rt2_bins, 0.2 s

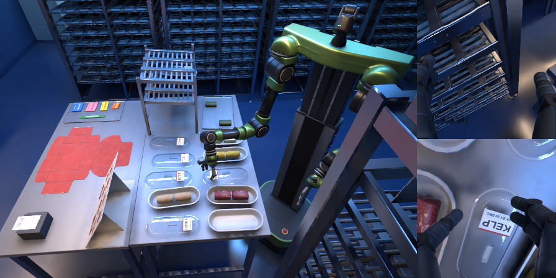R 516 -322 93, 13 -7 -99, -33 -94 2, 64, tips 0 -41 145, 12 40 147, -12 40 147. L 380 249 204, 73 46 -51, 32 -88 -35, 126, tips 0 75 145, 12 -74 147, -12 -74 147. Base. Camera 1217 318 1289, -53 -49 -69, -68 74 0

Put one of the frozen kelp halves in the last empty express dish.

0 129 129 128 128 128 128 126 128 128 128 128 128 128 128 128 128 128 128 128 128 128 128 0 128 128 128 128 128 128 128 128 128 127 128 128
